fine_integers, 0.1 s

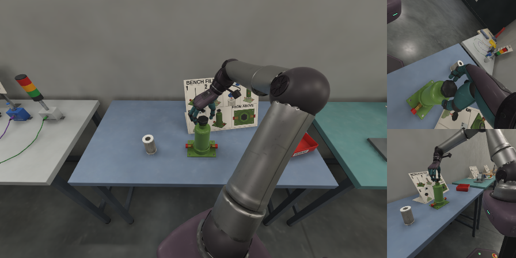R 476 -178 222, 0 0 -100, 15 99 0, 60, tips 15 9 124, 24 84 125, 6 84 125, -10 40 65, -21 39 59. Base. Camera 13 114 743, 60 -32 -73, -47 -88 0
47604,-17817,22173,-2428,-31283,71,5989,1475,927,12421,2390,8405,12530,593,8428,12500,-1004,4029,6537,-2141,3923,5914,0,0,0

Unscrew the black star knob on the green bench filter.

47611,-17831,22207,-11715,-29085,46,6013,1463,926,12416,2430,8370,12534,591,8409,12497,-1003,4022,6591,-2067,3958,5936,-3,15,1
